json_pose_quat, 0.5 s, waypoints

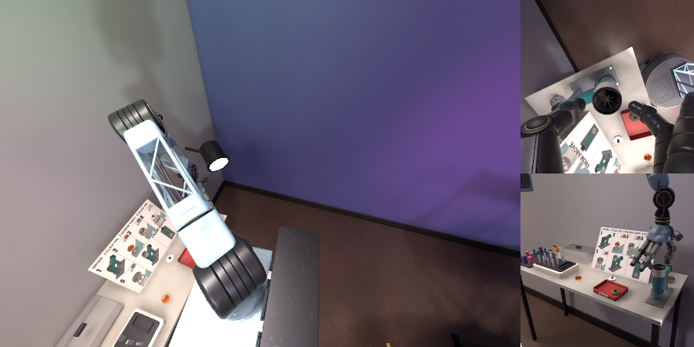R 486 -484 213, 0 0 -100, -85 53 0, 74, tips 0 -50 176, 30 124 157, 0 48 178, -30 125 157. Camera -42 125 1235, 15 -67 -73, -98 -21 0
{"arm": {"position": [0.486, -0.484, 0.213], "rotation": [0.001, -0.486, 0.874, 0.001], "gripper": 0.074, "thumb": [0.000, -0.050, 0.176], "index": [0.030, 0.124, 0.157], "middle": [0.000, 0.048, 0.178], "ring": [-0.030, 0.125, 0.157]}}

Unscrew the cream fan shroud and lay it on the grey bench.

{"arm": {"position": [0.486, -0.485, 0.182], "rotation": [0.002, -0.485, 0.874, -0.001], "gripper": 0.060, "thumb": [0.000, -0.042, 0.165], "middle": [0.000, 0.039, 0.167]}}
